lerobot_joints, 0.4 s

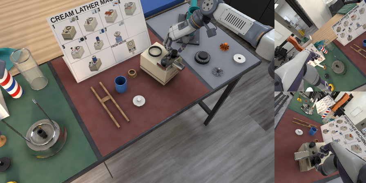R joints 89 49 -96 48 129 -67 -69, 669 -395 142, 0 0 -100, 51 86 0, 25, tips 15 27 124, 24 67 125, 6 67 125, -10 40 66, -21 39 60. L joints 96 47 -57 101 71 -103 46, 564 233 409, 0 0 -100, -100 0 0, 96, tips 15 12 123, 21 -106 124, 4 -106 125, -13 -107 122, -28 -104 102. Torso joints 680. Camera 227 82 794, 45 -29 -84, -54 -84 0
{"right_j1.pos": 88.5, "right_j2.pos": 48.7, "right_j3.pos": -96.1, "right_j4.pos": 47.9, "right_j5.pos": 128.6, "right_j6.pos": -67.4, "right_j7.pos": -69.0, "right_grip.pos": 26, "right_thumb_x.pos": 14.7, "right_thumb_y.pos": 26.6, "right_thumb_z.pos": 124.1, "right_index_x.pos": 23.7, "right_index_y.pos": 66.7, "right_index_z.pos": 125.3, "right_middle_x.pos": 6.5, "right_middle_y.pos": 67.2, "right_middle_z.pos": 124.9, "right_ring_x.pos": -9.7, "right_ring_y.pos": 39.9, "right_ring_z.pos": 65.9, "right_little_x.pos": -20.9, "right_little_y.pos": 39.0, "right_little_z.pos": 59.9, "left_j1.pos": 96.2, "left_j2.pos": 46.7, "left_j3.pos": -57.2, "left_j4.pos": 100.9, "left_j5.pos": 71.2, "left_j6.pos": -102.5, "left_j7.pos": 46.1, "left_grip.pos": 100, "left_thumb_x.pos": 15.0, "left_thumb_y.pos": 12.0, "left_thumb_z.pos": 123.1, "left_index_x.pos": 21.1, "left_index_y.pos": -105.6, "left_index_z.pos": 124.2, "left_middle_x.pos": 4.0, "left_middle_y.pos": -106.2, "left_middle_z.pos": 125.3, "left_ring_x.pos": -12.6, "left_ring_y.pos": -106.9, "left_ring_z.pos": 121.5, "left_little_x.pos": -28.2, "left_little_y.pos": -104.4, "left_little_z.pos": 102.2, "t1.pos": 679.5}

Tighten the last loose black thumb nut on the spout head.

{"right_j1.pos": 86.5, "right_j2.pos": 41.9, "right_j3.pos": -93.0, "right_j4.pos": 34.3, "right_j5.pos": 130.3, "right_j6.pos": -79.3, "right_j7.pos": -84.7, "right_grip.pos": 26, "right_thumb_x.pos": 15.0, "right_thumb_y.pos": 27.2, "right_thumb_z.pos": 124.1, "right_index_x.pos": 23.7, "right_index_y.pos": 66.8, "right_index_z.pos": 125.3, "right_middle_x.pos": 6.5, "right_middle_y.pos": 67.3, "right_middle_z.pos": 124.9, "right_ring_x.pos": -9.7, "right_ring_y.pos": 39.8, "right_ring_z.pos": 65.9, "right_little_x.pos": -20.7, "right_little_y.pos": 38.9, "right_little_z.pos": 59.9, "left_j1.pos": 96.2, "left_j2.pos": 46.7, "left_j3.pos": -57.2, "left_j4.pos": 100.9, "left_j5.pos": 71.2, "left_j6.pos": -102.5, "left_j7.pos": 46.2, "left_grip.pos": 100, "left_thumb_x.pos": 15.0, "left_thumb_y.pos": 12.0, "left_thumb_z.pos": 123.1, "left_index_x.pos": 21.1, "left_index_y.pos": -105.6, "left_index_z.pos": 124.2, "left_middle_x.pos": 4.0, "left_middle_y.pos": -106.2, "left_middle_z.pos": 125.3, "left_ring_x.pos": -12.6, "left_ring_y.pos": -106.9, "left_ring_z.pos": 121.5, "left_little_x.pos": -28.2, "left_little_y.pos": -104.3, "left_little_z.pos": 102.2, "t1.pos": 679.6}
